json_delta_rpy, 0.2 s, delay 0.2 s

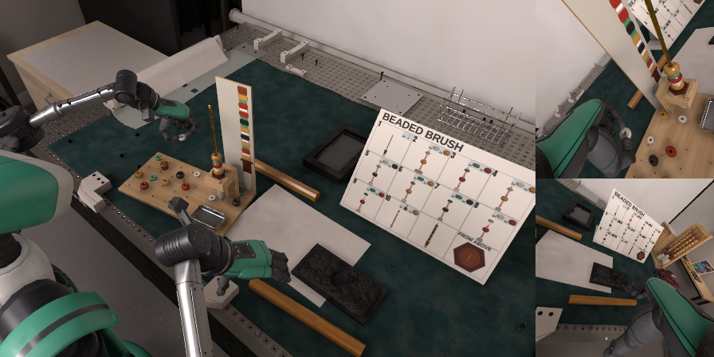R 382 -311 1033, 0 0 -100, 92 -38 0, 96, tips 15 -12 123, 21 106 124, 4 106 125, -13 107 122, -28 104 102. L 597 157 980, 0 0 -100, -94 34 0, 8, tips 18 -31 106, 18 -62 108, 7 -44 65, -10 -41 58, -21 -41 52. Base. Camera 116 -598 1706, 52 47 -72, 66 -75 -1

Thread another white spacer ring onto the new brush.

{"left": {"position": {"x": -8.6, "y": -15.3, "z": 39.7}, "rotation": {"roll": -0.2, "pitch": -0.1, "yaw": 2.6}, "grip": 0.00}}
